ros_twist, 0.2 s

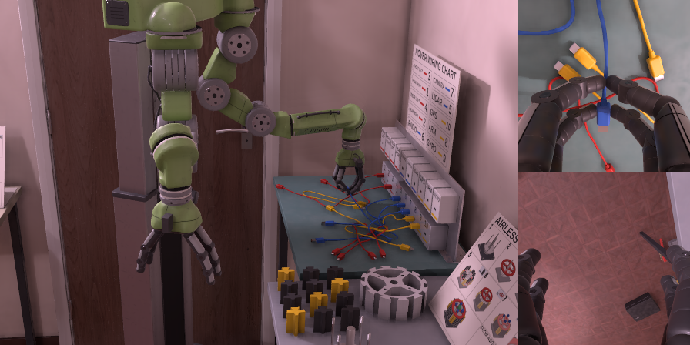R 296 -617 265, 0 0 -100, 100 7 0, 126, tips 18 -74 147, 18 74 147, -18 74 147, -18 -74 147. L 409 385 58, 1 -1 -100, -84 -54 -1, 0, tips 18 9 145, 18 -6 144, -18 -13 146, -18 13 146. Base. Camera 847 -1629 918, -33 87 -37, 93 36 1

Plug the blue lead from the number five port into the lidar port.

right_twist: {linear: {x: 0.000, y: 0.000, z: 0.000}, angular: {x: 0.00, y: 0.00, z: 0.00}}
right_gripper: {position: 0.126}
right_thumb: {thumb_x: 0.000, thumb_y: 0.000, thumb_z: 0.000}
right_index: {index_x: 0.000, index_y: 0.000, index_z: 0.000}
right_middle: {middle_x: 0.000, middle_y: 0.000, middle_z: 0.000}
right_ring: {ring_x: 0.000, ring_y: 0.000, ring_z: 0.000}
left_twist: {linear: {x: 0.020, y: -0.044, z: 0.046}, angular: {x: 0.03, y: 0.02, z: -0.53}}
left_gripper: {position: 0.000}
left_thumb: {thumb_x: 0.000, thumb_y: 0.005, thumb_z: 0.002}
left_index: {index_x: 0.000, index_y: -0.010, index_z: 0.005}
left_middle: {middle_x: 0.000, middle_y: -0.005, middle_z: 0.005}
left_ring: {ring_x: 0.000, ring_y: 0.006, ring_z: 0.003}
cmd_vel: {linear: {x: 0.000, y: 0.000}, angular: {z: 0.00}}
